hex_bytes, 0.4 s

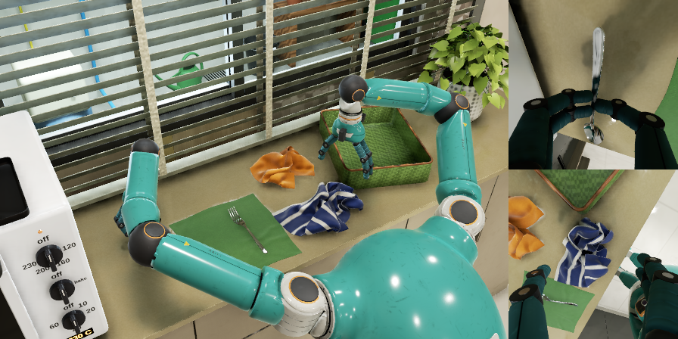R 242 884 1139, 0 100 -1, 82 -1 -57, 126, tips 0 -73 146, 12 71 147, -12 71 147. L -327 983 970, -19 94 -28, 86 30 41, 1, tips 0 10 129, 12 -8 131, -12 -8 132. Base. Camera 1055, -1 62 78, 100 1 0

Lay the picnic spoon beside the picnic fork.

73E8098647FB8075A63EF8008767FD8007517FD8007517FD6A2C5D6B66BA7D5772FFF800800800800800800800800800800800800
